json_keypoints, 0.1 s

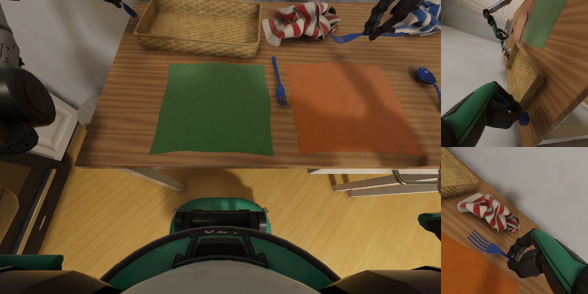R 590 -379 904, 0 0 -100, 100 2 0, 3, tips 15 36 124, 23 54 126, 6 56 125, -10 43 56, -22 42 51. L 723 293 906, 54 -17 -83, 9 98 -15, 0, tips 16 -41 124, 24 -49 125, 6 -52 125, -10 -42 58, -22 -41 52. Base. Head 0 52. Camera 190 0 1136, 37 0 -93, 0 -100 0
{"right": {"points": [590.0, -378.5, 1023.7, 578.0, -378.9, 903.7, 601.4, -378.5, 903.7], "thumb": [14.6, 36.4, 124.4], "index": [23.4, 54.1, 125.6], "middle": [5.8, 55.5, 125.3], "ring": [-10.3, 43.2, 55.6], "little": [-21.9, 41.7, 50.6]}, "left": {"points": [658.8, 313.9, 1005.2, 724.2, 302.7, 904.7, 722.3, 283.0, 907.6], "thumb": [15.5, -40.5, 124.2], "index": [24.0, -49.4, 125.4], "middle": [6.5, -52.2, 125.5], "ring": [-10.1, -42.2, 57.5], "little": [-21.8, -41.5, 52.0]}, "base": [0.0, 0.0, 0.000], "head": [-0.001, 0.906]}

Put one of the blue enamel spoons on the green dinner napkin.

{"right": {"points": [575.4, -372.5, 1027.2, 565.0, -372.9, 907.3, 585.0, -372.6, 907.2], "thumb": [16.0, 47.5, 120.8], "index": [22.0, 47.6, 123.1], "middle": [5.6, 50.9, 123.3], "ring": [-10.6, 43.6, 55.4], "little": [-21.4, 41.7, 50.6]}, "left": {"points": [630.2, 312.8, 1010.7, 695.5, 301.9, 910.1, 693.6, 281.9, 913.1], "thumb": [14.5, -46.5, 122.2], "index": [23.0, -47.4, 124.4], "middle": [6.5, -49.2, 124.5], "ring": [-10.1, -42.2, 58.5], "little": [-21.2, -40.7, 52.5]}, "base": [-0.1, 0.0, 0.000], "head": [0.000, 0.905]}
